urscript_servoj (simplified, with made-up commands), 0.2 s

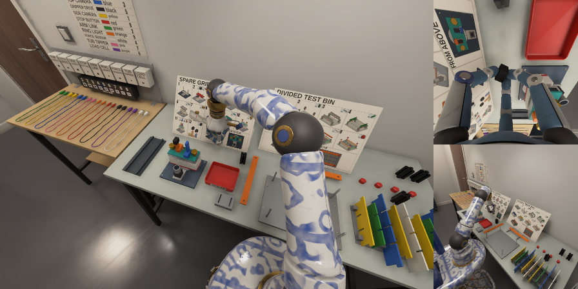R joints -19 47 35 67 -26 73 -96, 514 351 913, 1 0 -100, -86 52 -1, 11, tips 0 -23 146, 8 5 146, -7 5 146. Torso joints 456. Base. Camera 14 177 1479, 63 22 -75, 33 -94 0
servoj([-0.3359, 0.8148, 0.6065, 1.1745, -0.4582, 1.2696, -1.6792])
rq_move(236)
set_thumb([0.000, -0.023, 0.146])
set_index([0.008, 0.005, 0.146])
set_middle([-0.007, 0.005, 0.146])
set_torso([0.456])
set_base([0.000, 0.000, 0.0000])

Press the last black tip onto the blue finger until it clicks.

servoj([-0.3996, 0.7595, 0.5647, 1.1229, -0.3860, 1.3399, -1.3869])
rq_move(255)
set_thumb([0.000, -0.014, 0.143])
set_index([0.005, -0.001, 0.144])
set_middle([-0.004, -0.001, 0.144])
set_base([0.000, 0.000, 0.0001])
